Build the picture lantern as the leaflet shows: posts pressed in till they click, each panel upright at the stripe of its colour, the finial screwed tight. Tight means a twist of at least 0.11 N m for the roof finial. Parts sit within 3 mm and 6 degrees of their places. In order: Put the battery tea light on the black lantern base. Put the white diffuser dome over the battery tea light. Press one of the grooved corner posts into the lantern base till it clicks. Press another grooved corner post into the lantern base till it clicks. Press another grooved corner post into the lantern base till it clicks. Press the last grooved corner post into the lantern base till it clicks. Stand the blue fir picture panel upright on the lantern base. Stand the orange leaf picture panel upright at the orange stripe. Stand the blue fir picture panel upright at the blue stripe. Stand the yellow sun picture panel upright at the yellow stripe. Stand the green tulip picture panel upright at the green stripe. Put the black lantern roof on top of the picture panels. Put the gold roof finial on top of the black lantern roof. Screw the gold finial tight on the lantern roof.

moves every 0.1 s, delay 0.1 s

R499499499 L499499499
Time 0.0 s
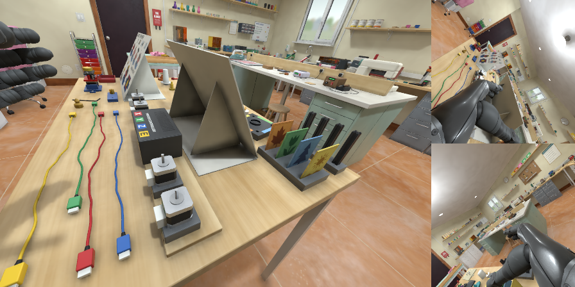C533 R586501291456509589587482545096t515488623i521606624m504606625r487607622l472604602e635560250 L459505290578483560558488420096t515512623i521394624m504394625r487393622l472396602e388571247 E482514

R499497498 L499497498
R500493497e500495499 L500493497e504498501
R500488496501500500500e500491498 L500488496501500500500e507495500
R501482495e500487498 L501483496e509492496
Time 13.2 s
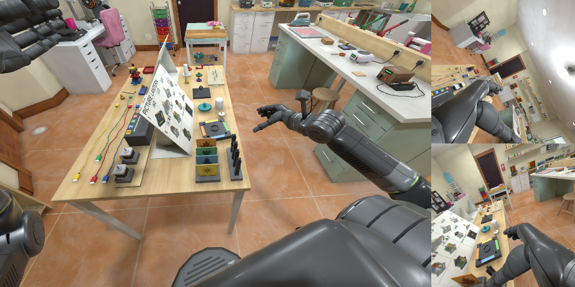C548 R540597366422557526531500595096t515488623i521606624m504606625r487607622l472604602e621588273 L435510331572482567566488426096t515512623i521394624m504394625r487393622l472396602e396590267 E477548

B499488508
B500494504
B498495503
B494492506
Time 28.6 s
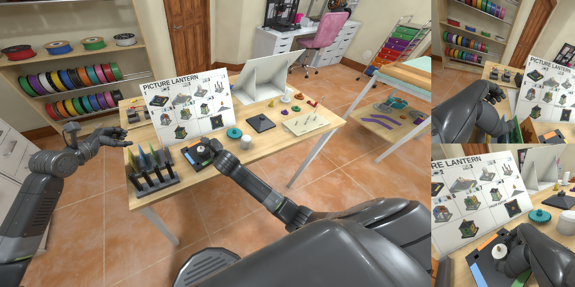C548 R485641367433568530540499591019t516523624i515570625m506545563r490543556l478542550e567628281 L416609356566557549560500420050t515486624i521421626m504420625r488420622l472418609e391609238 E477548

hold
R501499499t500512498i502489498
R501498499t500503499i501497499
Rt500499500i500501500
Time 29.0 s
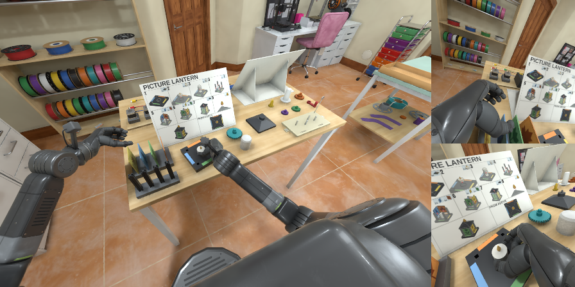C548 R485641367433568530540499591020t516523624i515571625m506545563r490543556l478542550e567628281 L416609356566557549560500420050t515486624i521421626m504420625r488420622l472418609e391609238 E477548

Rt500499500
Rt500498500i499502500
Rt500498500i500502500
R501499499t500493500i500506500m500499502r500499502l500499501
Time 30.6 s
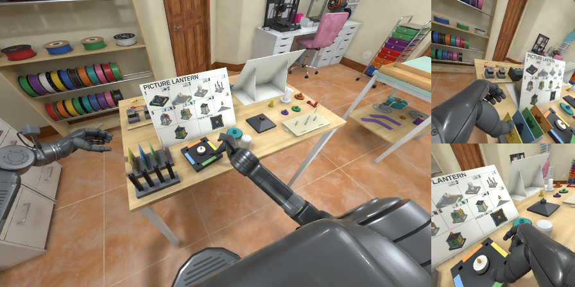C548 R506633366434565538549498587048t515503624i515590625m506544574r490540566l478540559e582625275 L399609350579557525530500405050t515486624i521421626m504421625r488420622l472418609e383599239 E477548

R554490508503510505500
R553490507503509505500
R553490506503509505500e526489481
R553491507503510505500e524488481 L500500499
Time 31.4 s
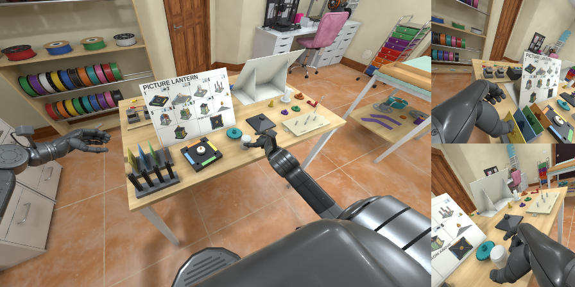C548 R544631372439552560570500571049t515503624i515590625m506544574r490540566l479539560e595620258 L399609349579557524529500404050t515486624i521421626m504421625r488420622l472418609e382599239 E477548

R505517500501505502500
hold
hold
hold
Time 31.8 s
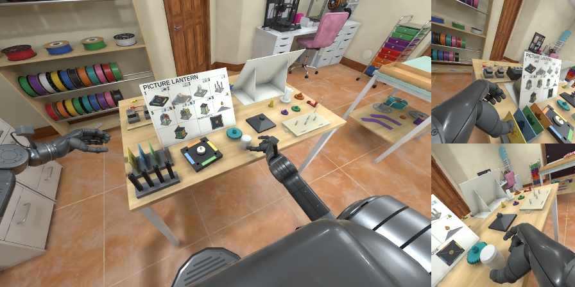C548 R546635372441550563573500568049t515503624i515590625m506544574r490540566l479539560e591623255 L399609349579557524529500404050t515486624i521421626m504421625r488420622l472418609e383599239 E477548

hold
R495503504
R491506508
R488509512
R487510513e487507511
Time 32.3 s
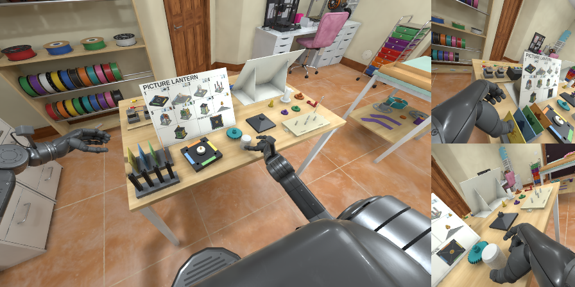C548 R543637375441550563573500568049t515503624i515590625m506544574r490540566l479539560e588625258 L399609349579557524529500404050t515486624i521421626m504421625r488420622l472418609e383599239 E477548

R488510512e488506511
R491507509t500503500i500496500e490504508
R494504505t500505500i500494500e493503505
R497502502t500505500i500494500e496502502
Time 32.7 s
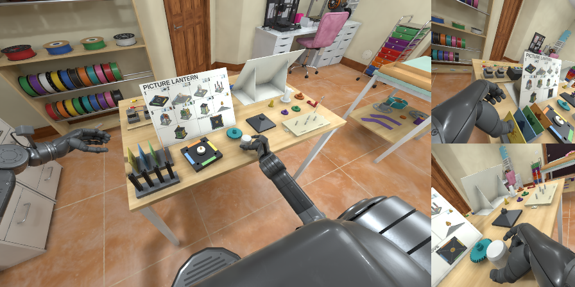C548 R539641379441550563573500568044t515506624i515586625m506544574r490540566l479539560e584626261 L399609349579557524529500404050t515486624i521421626m504421625r488420622l472418609e383599239 E477548

Rt500505500i500494500e499501501
Rt500504500i500494500
Rt500504500i500495500
R501499500t500504500i500495500
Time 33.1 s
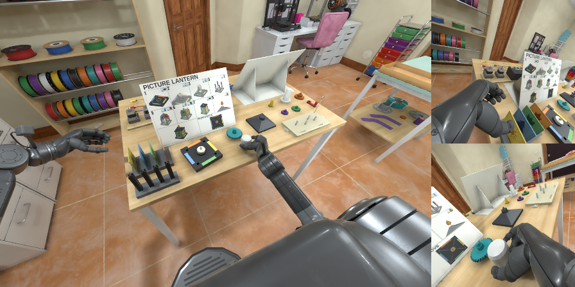C548 R539641379441550563573500568036t515511624i515579625m506544574r490540566l479539560e584627261 L399609349579557524529500404050t515486624i521421626m504421625r488420622l472418609e383599239 E477548

Rt500504500i500495500
Rt500504500i500495500
Rt501500500i500499500
Rt501507499i501494499m500500499l500500499
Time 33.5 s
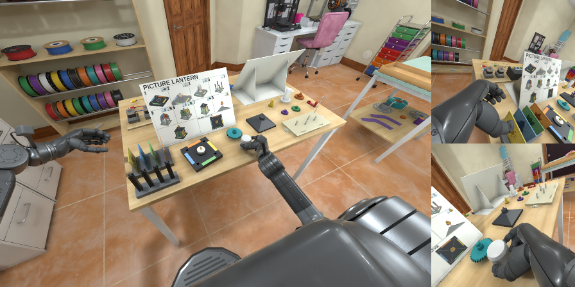C548 R539641379441550563573500568032t515513624i515576625m506544574r490540566l479539560e584627262 L399609349579557524529500404050t515486624i521421626m504421625r488420622l472418609e383599239 E477548

Rt501513498i502487498m500500497r500500497l500500497
Rt500518498i502483497l501500497
Rt500516498m500500497r500500497
R500494500t501518497i502482496m500500497r500500497l501501497
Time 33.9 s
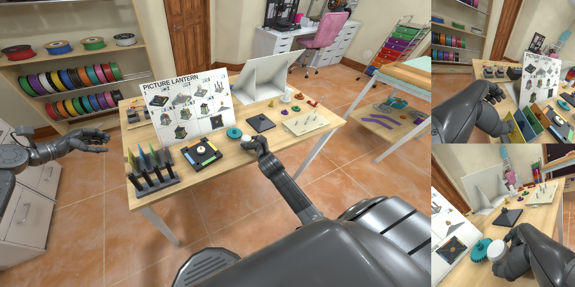C548 R539641379441550563573500568029t515515624i515574625m506544571r490540563l479539557e584627261 L399609349579557524529500404050t515486624i521421626m504421625r488420622l472418609e383599239 E477548

R500485500m500500497
R498475499m500500497r500500497l500500498
R494468498501499500500t501518497m500500497r500500497l500500498e508495510
R483464496501496500500
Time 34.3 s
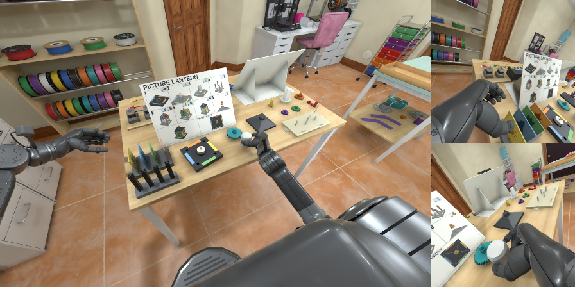C548 R538633379441550563573500568029t515515624i515574625m506544567r490539559l479540554e585626264 L399609349579557524529500404050t515486624i521421626m504421625r488420622l472418609e383599239 E477548

R469464493500493500500m500500497r500501498l500501498
R457468489500491500500
R451474488500490500500e488501520
R447482487500489500500m500501498r499501499l500501499e483503519
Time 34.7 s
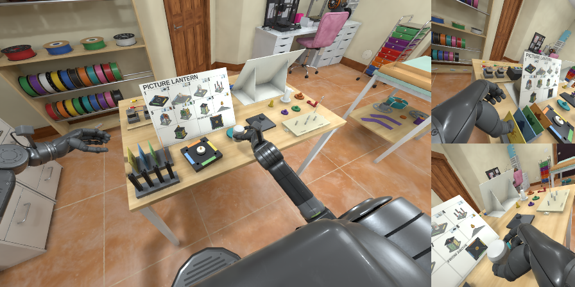C548 R523621375434550557565500576029t515515624i515574625m506544564r490540558l479541552e583625271 L399609349579557524529500404050t515486624i521421626m504421625r488420622l472418609e383599239 E477548

R445489487500489500500e479505517
R444497486500490500500e474508512
R444498486500490500500r500502499e472507511
R447505487500490500500e474506508
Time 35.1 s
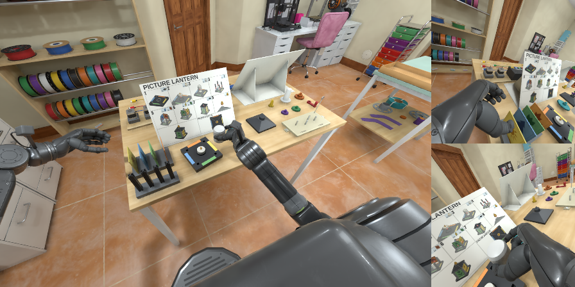C548 R500619370427550547554500584030t515515624i515574625m506545563r490541557l478541551e574628276 L399609349579557524529500404050t515486624i521421626m504421625r488420622l472418609e383599239 E477548

R453514489500489501500e481504504
R465522491500489501500
R483524495500492500500
R496519498500495500500
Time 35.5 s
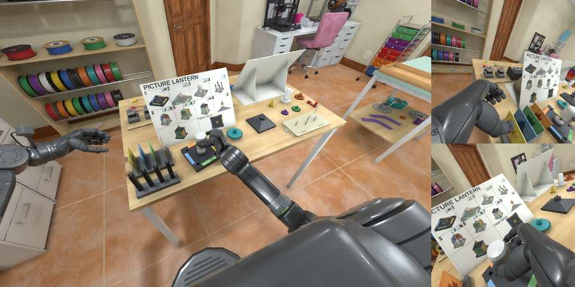C548 R486626367422550537543500590030t515515624i515574625m506545563r490543556l478541551e569629277 L399609349579557524529500404050t515486624i521421626m504421625r488420622l472418609e383599239 E477548

hold
hold
hold
R501500500
hold
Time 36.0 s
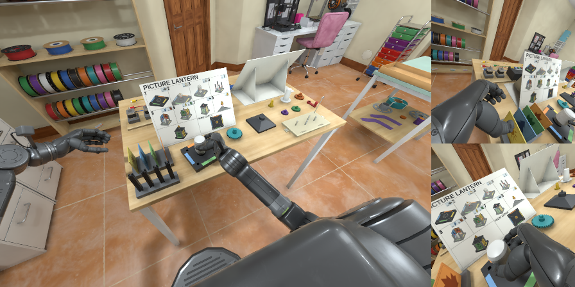C548 R486628367421550535541500591030t515515624i515574625m506545563r490543556l478541551e570629277 L399609349579557524529500404050t515486624i521421626m504421625r488420622l472418609e383599239 E477548

hold
R502499501499500501500
R502500501499500502500
R502502501
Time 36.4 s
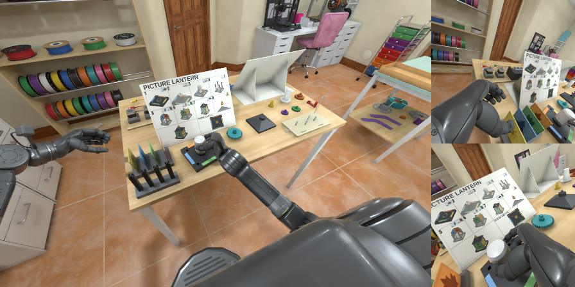C548 R486629367420549535541501591030t515515624i515574625m506545563r490543556l478541551e570629277 L399609349579557524529500404050t515486624i521421626m504421625r488420622l472418609e383599239 E477548

R501505500
R501505500
R501505499
R501505499
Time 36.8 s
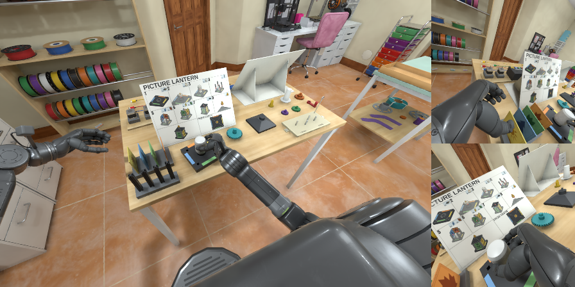C548 R486631367420549535541501591030t515515624i515574625m506545563r490543556l478541551e570629276 L399609349579557524529500404050t515486624i521421626m504421625r488420622l472418609e383599239 E477548

R500505499
R500505500t502518497
R501506499
R501506499
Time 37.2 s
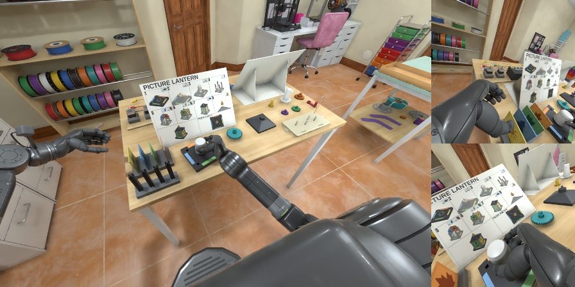C548 R486633367420549535541501591030t515515624i515574625m506545563r490543556l478541551e570630275 L399609349579557524529500404050t515486624i521421626m504421625r488420622l472418609e383599239 E477548

R501506499
R501505500
R501504500
hold
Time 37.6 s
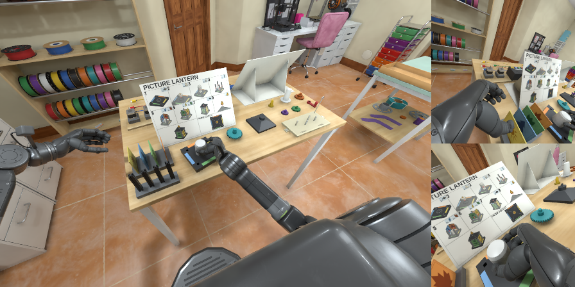C548 R486635367420548535541501591030t516515624i515574625m506545563r490543556l478541551e569630274 L399609349579557524529500404050t515486624i521421626m504421625r488420622l472418609e383599239 E477548

hold
R502501499t501514498i501487498
Rt500505500i500496500
Rt500499500i500501500
Rt500499500i500501500
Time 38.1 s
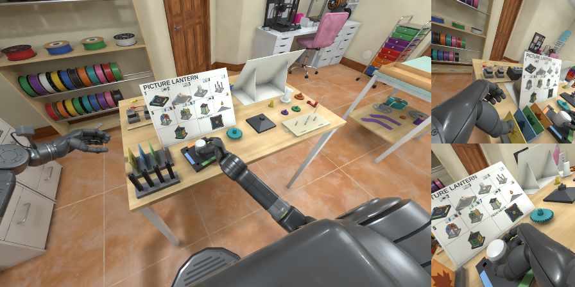C548 R486636367420548535541501591032t516514624i516575625m506545563r490543556l478541551e570630274 L399609349579557524529500404050t515486624i521421626m504421625r488420622l472418609e383599239 E477548

Rt500498500i500501500
Rt500498500i500502500
Rt500495500i500507500m500500502r500499501l500499501
Rt499493500i500510500m500499506r500497503l501498503
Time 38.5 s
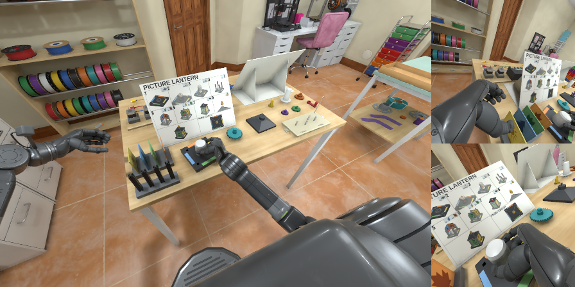C548 R486636367420549535541501591036t516511624i516579625m506545563r490542556l478541551e570630273 L399609349579557524529500404050t515486624i521421626m504421625r488420622l472418609e383599239 E477548

Rt499495500r500498506l501498505
Ri499504500m500500506r500499504
Rm500500506r500500503
Rr500500502l500500502
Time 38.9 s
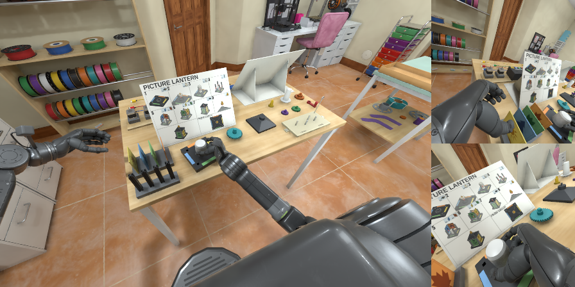C548 R486636367420549535541501591045t515506624i515587625m506544571r490540562l479539556e570630274 L399609349579557524529500404050t515486624i521421626m504421625r488420622l472418609e383599239 E477548

R502498499r500500502
R507495497m500500501r500500502l500500502e509498501
R513490494t499497500i500504500r500500502l500500502
R517481491500497499500t499492500i500509500r500500502
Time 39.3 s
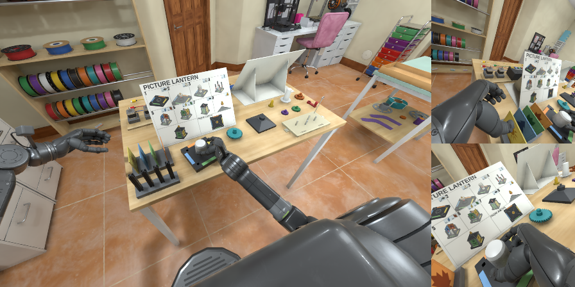C548 R488634366420549535541501591046t515505624i515588625m506544574r490540564l479539558e573629274 L399609349579557524529500404050t515486624i521421626m504421625r488420622l472418609e383599239 E477548

R515472489500493499500t500487500i501514500r500500502
R504464487501486498500t500485498i500514498
R490463485501480497500e533472537
R478474480501478496500t500495499e523474537
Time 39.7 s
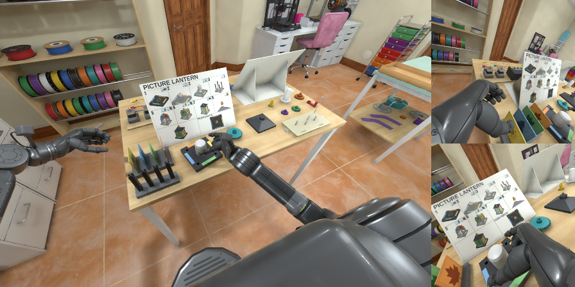C548 R489622361417551522526500597069t515489623i515602625m506544574r490540566l478539559e584622282 L399609349579557524529500404050t515486624i521421626m504421625r488420622l472418609e383599240 E477548

R473488476501480496500i500504499
R475497477501484498500
R482498483501489499500
R492498491
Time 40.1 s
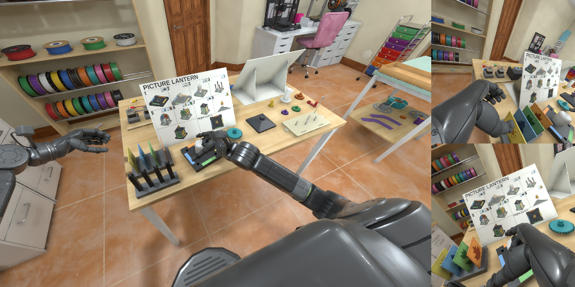C548 R480620352416554504504498600072t515488623i515605624m506544574r490540566l478539559e587617289 L399609349579557524529500404050t515486624i521421626m504421625r488420622l472418609e383599239 E477548

R498499496500498500500
R501499499500499500500
hold
hold
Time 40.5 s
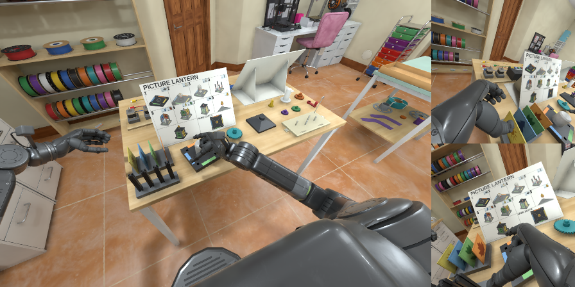C548 R479619351416554503502498600072t515488623i515606624m506544574r490540566l478539559e587617290 L399609349579557524529500404050t515486624i521421626m504421625r488420622l472418609e383599239 E477548

Ri501500500m500500501
Ri503500500m499501512
Ri506500500m498510532
Ri507501500m499539546
Ri506501500m501559536
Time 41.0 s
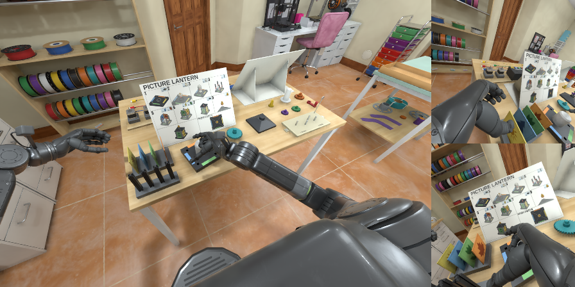C548 R479619351416554503502498600074t515488623i520605624m505548598r490540566l478539559e587617290 L399609349579557524529500404050t515486624i521421626m504421625r488420622l472418609e383599239 E477548

Rm502544517
Rm502524502
Rm500510500
Rm500507500
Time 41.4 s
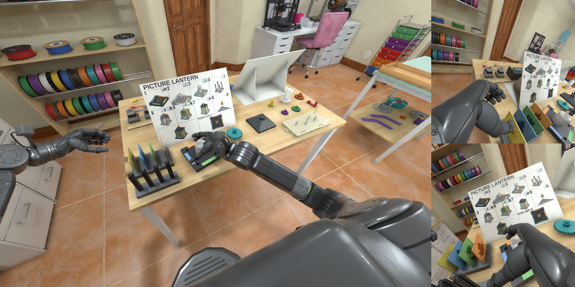C548 R479619351416554503502498600096t515488623i524606624m506601625r490540566l478539559e587617290 L399609349579557524529500404050t515486624i521421626m504421625r488420622l472418609e383599239 E477548

hold
hold
R493504493500494499500t500510502i500489502m500494500
R485509487501487498500t500516502i500484502m500488500
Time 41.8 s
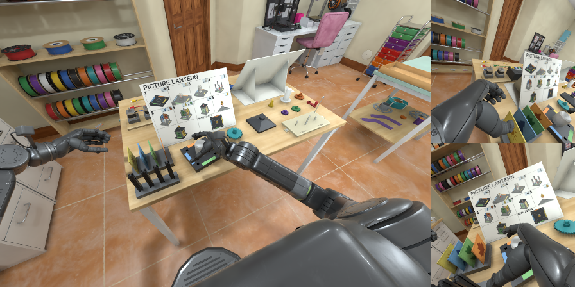C548 R479620351416554501500498600096t515490624i524604624m506605625r490540566l478539559e587617290 L399609349579557524529500404050t515486624i521421626m504421625r488420622l472418609e383599239 E477548

R475515479501479496500t500515501i500485501m500488500
R471518474502475496500t500510500i500489500m500488500
R474517476501477496500t500509500i500490500m500488500
R481512482501483497500t500512500i500489500m500488500
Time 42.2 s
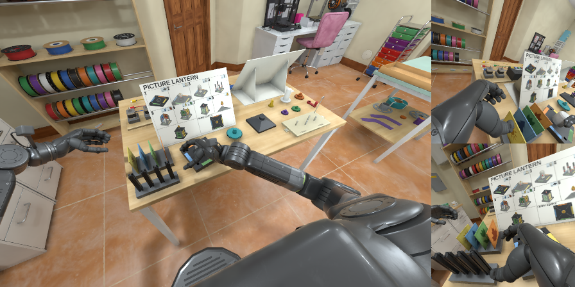C548 R468627341422559478470497595065t515507625i524585626m506588625r490540566l478539559e586611299 L399609349579557524529500404050t515486624i521421626m504421625r488420622l472418609e383599239 E477548

R490506490501490499500t500511500i500489500m500488500
Rt500509500i500494500m500488500
R501499499500499500500t500503500i500494500m500495500
Rt500502500m500495500
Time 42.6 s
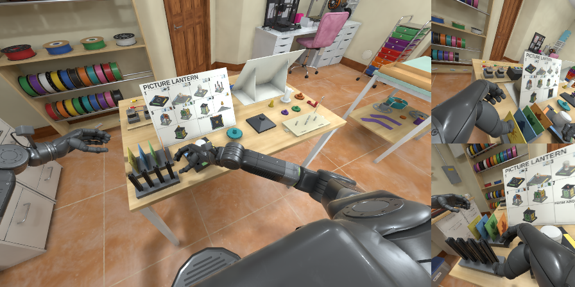C548 R466629338425560472462496592042t515518625i524575626m506574625r490540566l478539559e585609302 L399609349579557524529500404050t515486624i521421626m504421625r488420622l472418609e383599239 E477548

Rt500500499i500499500m500499500
Rt500505499i499497499m500496499r500500499
R497502497t500503500i500499500m500499500r500501500
R492506495500501500500t500503500i500497500m500498500r500500499
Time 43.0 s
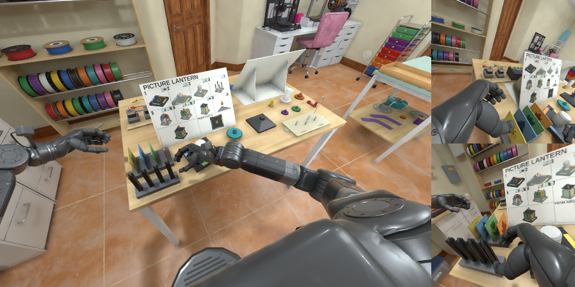C548 R465629338425560471462497592035t515521624i524571625m506571625r490540566l478539559e585610303 L399609349579557524529500404050t515486624i521421626m504421625r488420622l472418609e383599239 E477548

R487509493t500507499i500496499m500496499r500500498l501500498
R484510493500501500500t499500500i500501500m500501500r500500501l501500500
R485511493t500498500m500502500r500500501l500500501e485510496
R487510494t500498501i500501501m500501501e488508496
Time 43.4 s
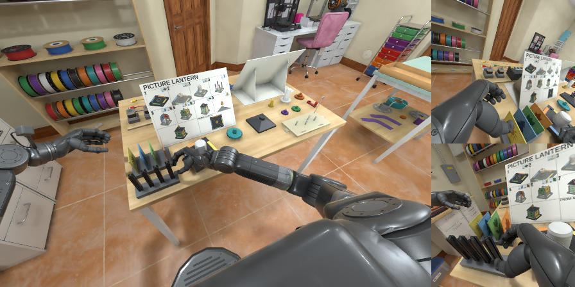C548 R460633336425560472463497593033t515523624i524571625m506571625r490540566l479539559e579614301 L399609349579557524529500404050t515486624i521421626m504421625r488420622l472418609e383599239 E477548

R492506496t500504500i500495500m500496500e492506497
R496503497e495504498
R499501498t500505500i500494500m500495500e498502499
Rt500504500i500495500m500495500e499501500
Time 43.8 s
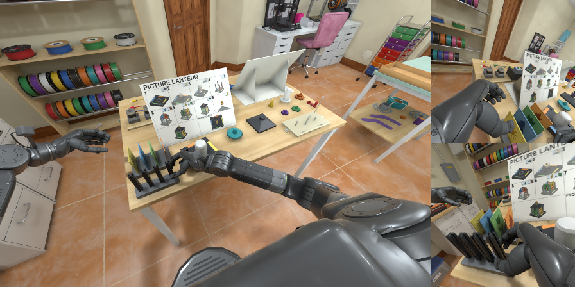C548 R457635335425560472463497593025t515527624i524566625m506567625r490540566l478539560e577616300 L399609349579557524529500404050t515486624i521421626m504421625r488420622l472418609e383599239 E477548

Rt500504500i500495500m500495500
Rt500504500i500494500m500495500
Rt500504500i500495500m500495500
Rt500504500i500494500m500495500
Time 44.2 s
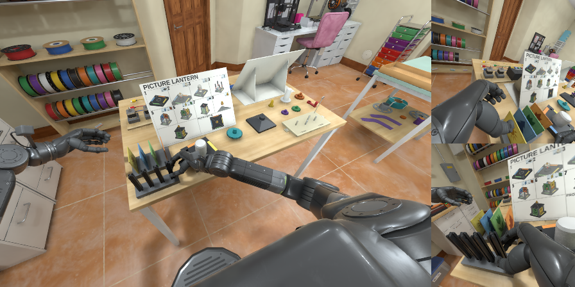C548 R457635335425560472463497593015t515531625i524560626m506561625r490540566l478539560e577616300 L399609349579557524529500404050t515486624i521421626m504421625r488420622l472418609e383599239 E477548

Rt500499500i500499500m500495500
Rt500504499i499497499m500499499
Rt501510497i499496498m500498498r500500498l501500498
Rt502516495i499494497m500497497r500500497
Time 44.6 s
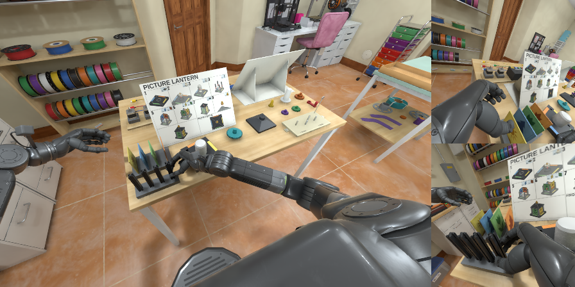C548 R457635335425560472463497593013t515531625i524558626m506559625r490540566l479539559e577616300 L399609349579557524529500404050t515486624i521421626m504421625r488420622l472418609e383599239 E477548

Rm500495498l501500497
Ri499493498r500500497
Ri498492498r500500497l501500497
Rt501512497r500500497
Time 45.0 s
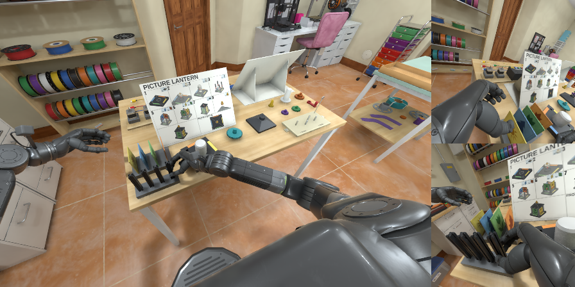C548 R457635335425560472463497593012t515533624i524559626m507559625r490540562l479539556e577616300 L399609349579557524529500404050t515486624i521421626m504421625r488420622l472418609e383599239 E477548

Rr500500497l500500498
Rr500500497l500500498
hold
R502497499t501513496r500501498l500501498
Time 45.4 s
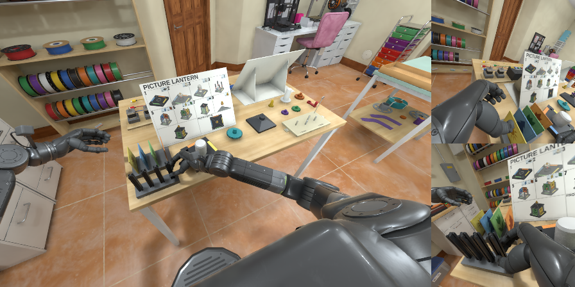C548 R457635335425560472463497593012t515532624i524558626m507559625r491540558l479539553e577616300 L399609349579557524529500404050t515486624i521421626m504421625r488420622l472418609e383599239 E477548

R502489499
R502480502
R505474513t502513496r499501499l500501499
R510474526500498500500
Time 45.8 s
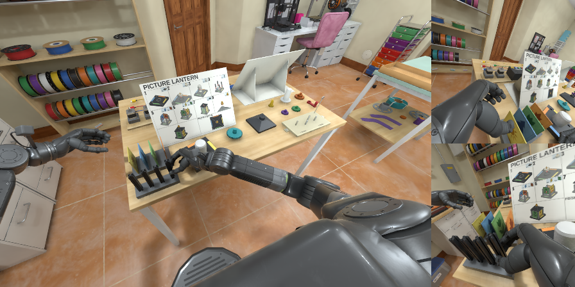C548 R458629337425560472463497593012t514532624i524558626m507559625r490541557l479540552e577614302 L399609349579557524529500404050t515486624i521421626m504421625r488420622l472418609e383599239 E477548

R515476541500496500500
R518479549500495500500r500502499l500501499
R520481554500495500500
R521481553500495500500
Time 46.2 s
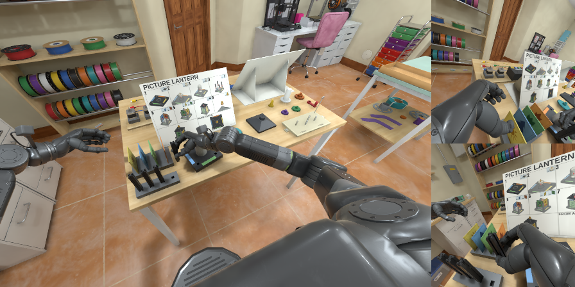C548 R464621354427560468458497590011t515532624i524558626m507559625r490543556l478542551e581600314 L399609349579557524529500404050t515486624i521421626m504421625r488420622l472418609e383599239 E477548

R521481553500496500500
R522485551500495501500
R526494548500495501500
R531507542500494500500
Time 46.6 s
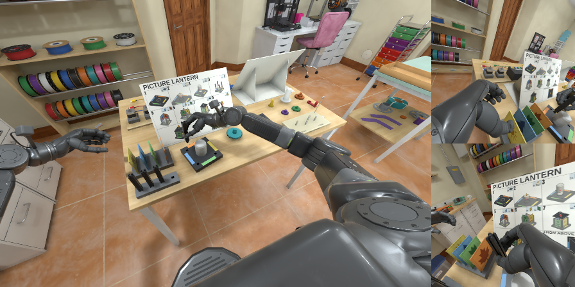C548 R473616374429560463452497588011t515532624i524558626m507559625r490543556l478542550e579593320 L399609349579557524529500404050t515486624i521421626m504421625r488420622l472418609e383599239 E477548

R534521531500495500500
R533529521501495500500
R526529510501496500500
R518521504
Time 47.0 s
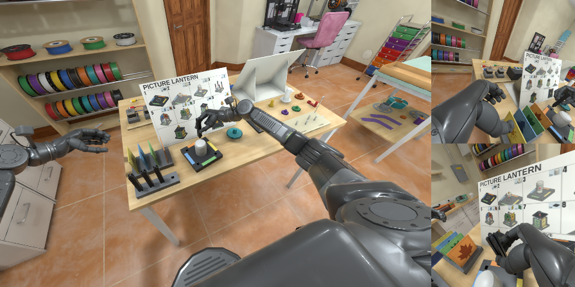C548 R485626384431560458446497584011t515532624i524558626m507559625r490543556l478542550e576596319 L399609349579557524529500404050t515486624i521421626m504421625r488420622l472418609e383599239 E477548

R509511500500499500500
hold
hold
hold
R500499499
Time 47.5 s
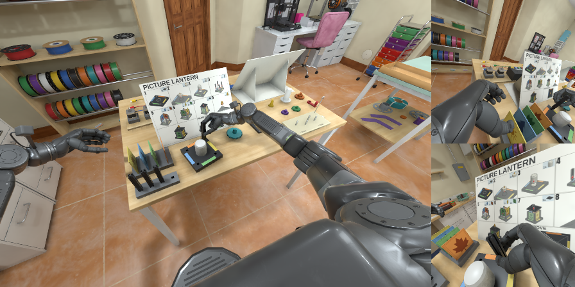C548 R488629384432560458445497584011t515532624i524558626m507559625r490543556l478542550e575597319 L399609349579557524529500404050t515486624i521421626m504421625r488420622l472418609e383599239 E477548

hold
R500499499
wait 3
R500498500499500500500
R499498500498500499500
R499500500498500498500
R500503499
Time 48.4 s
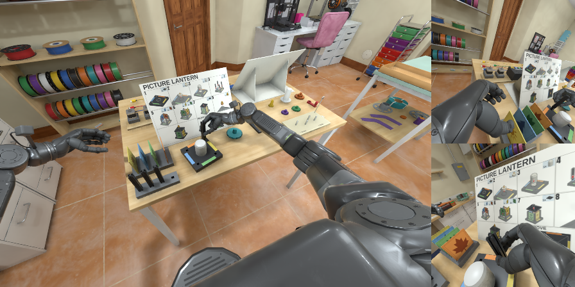C548 R487629384432559457445499584011t515532624i524558626m507559625r490543556l478542550e575597320 L399609349579557524529500404050t515486624i521421626m504421625r488420622l472418609e383599239 E477548

R501504499
R500505499
R500505499
R500505499
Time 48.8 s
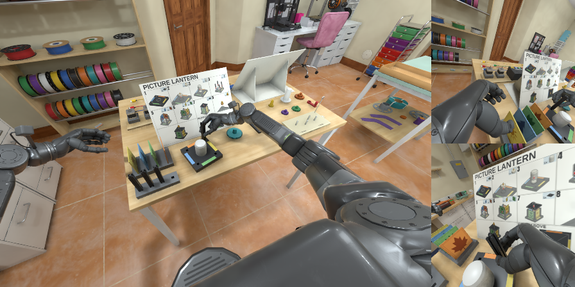C548 R487631384433560456445500584011t515532624i524558626m507559625r490543556l478542550e574597319 L399609349579557524529500404050t515486624i521421626m504421625r488420622l472418609e383599239 E477548

R501504499
R501504499
R501505499
R500505499
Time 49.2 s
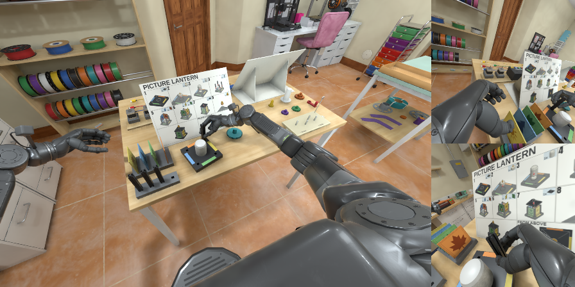C548 R487633384433560456445500584011t515532624i524558626m507559625r490543556l478542550e573598319 L399609349579557524529500404050t515486624i521421626m504421625r488420622l472418609e383599239 E477548

R500503499
hold
hold
hold
